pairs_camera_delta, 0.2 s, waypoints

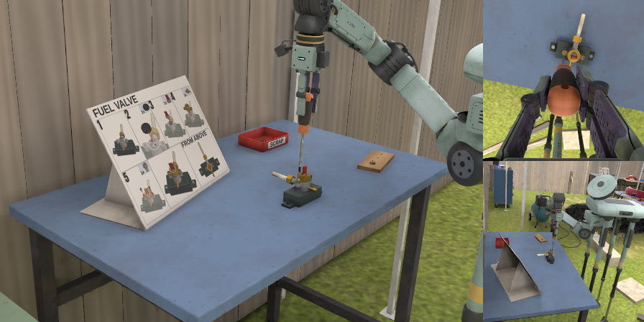R 153 -134 1432, -4 94 35, 48 -29 83, 31. Base. Camera 631, 3 -94 -35

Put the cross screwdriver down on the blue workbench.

position x=+5 y=-3 z=-3 rotation rx=+0.6 ry=-9.0 rz=-1.9 grip=-31 | base forward=+0 left=+0 turn_left=+0.0
